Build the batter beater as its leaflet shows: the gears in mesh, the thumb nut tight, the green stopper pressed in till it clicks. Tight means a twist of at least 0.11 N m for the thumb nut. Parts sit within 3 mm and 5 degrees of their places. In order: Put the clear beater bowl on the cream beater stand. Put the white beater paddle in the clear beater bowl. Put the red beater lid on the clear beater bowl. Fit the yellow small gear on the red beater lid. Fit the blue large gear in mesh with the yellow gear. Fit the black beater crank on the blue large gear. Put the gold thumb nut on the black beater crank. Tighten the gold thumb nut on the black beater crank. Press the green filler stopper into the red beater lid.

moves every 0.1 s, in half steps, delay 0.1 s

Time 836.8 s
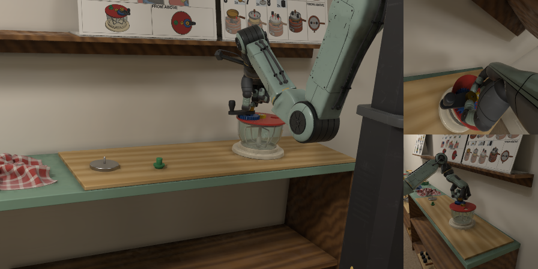C514 R542585652499600502550499586010t523535628i524576631m508552579r487549571e567569557

R503500499498502499500m500500502r500500502
Rt500499500i500501500
R500500500t500499500
Rt500497499i500503499
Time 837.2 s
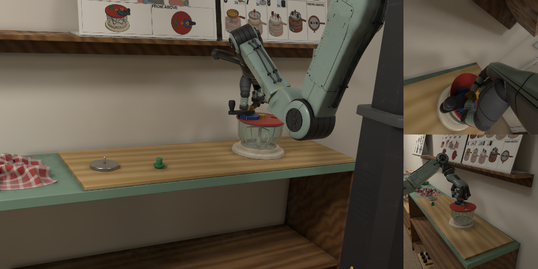C514 R542585652500600502553499585013t523533628i523578631m508552582r487548573e567569558

Rt500495499i500504499
Rt499496500m500500501r500500501
R500500500500494500500t499499501m500500504r500500504
R500500500500466500500i499501501m500500506r500500505
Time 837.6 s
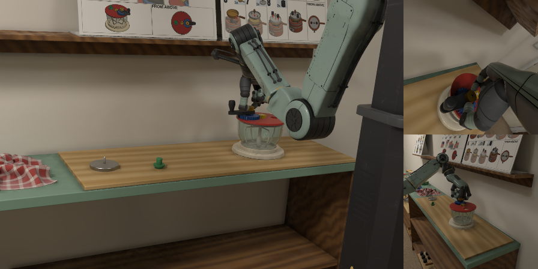C514 R542585652500600502551499586019t522529628i523582630m508552583r487548574e567569557

R500500500499436502500m500500505r500500504
R502500501501422503500m500500503r500500503
R502498501502422501500m500500502
R501498503502424501500
